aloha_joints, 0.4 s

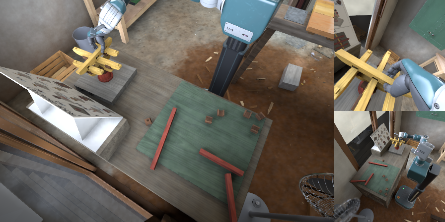R joints 80 81 -79 99 50 -90 100, 505 -522 1054, 13 1 -99, 17 -98 1, 15, tips 16 31 124, 24 61 125, 7 61 125, -10 43 56, -22 42 51. Torso joints 746. Base. Camera 870 167 1707, -38 -28 -88, -59 81 0
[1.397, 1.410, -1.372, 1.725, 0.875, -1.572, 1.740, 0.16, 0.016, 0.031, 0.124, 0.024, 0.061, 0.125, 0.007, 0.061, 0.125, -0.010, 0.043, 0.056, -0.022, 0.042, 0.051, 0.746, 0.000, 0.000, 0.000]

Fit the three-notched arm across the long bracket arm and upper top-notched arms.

[1.385, 1.417, -1.380, 1.766, 0.809, -1.572, 1.769, 0.00, 0.017, 0.046, 0.119, 0.022, 0.054, 0.122, 0.007, 0.055, 0.122, -0.010, 0.043, 0.056, -0.021, 0.041, 0.051, 0.746, 0.000, 0.000, 0.000]
